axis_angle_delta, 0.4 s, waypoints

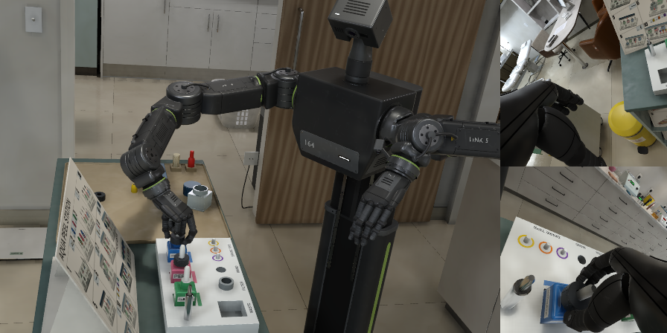R 553 -90 98, 0 1 -100, -44 90 1, 35, tips 13 15 105, 20 63 105, 5 63 105, -8 34 56, -18 33 50. L 454 345 289, 0 0 -100, -100 0 0, 81, tips 13 10 103, 18 -89 104, 3 -90 105, -11 -90 102, -24 -88 86. Base. Camera 1403 860 836, -69 -61 -39, -69 71 11

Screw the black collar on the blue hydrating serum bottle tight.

right position: 0.0 -0.1 -0.1; rotation: -0.12 -0.01 0.99 3.9; gripper: 1.2; thumb: 0.1 1.5 -0.3; index: -0.1 -0.8 -0.2; middle: 0.0 -0.8 -0.2; ring: 0.0 0.0 -0.3; little: 0.0 0.0 -0.2
left position: -0.1 0.0 0.1
base: 0.0 0.0 0.0
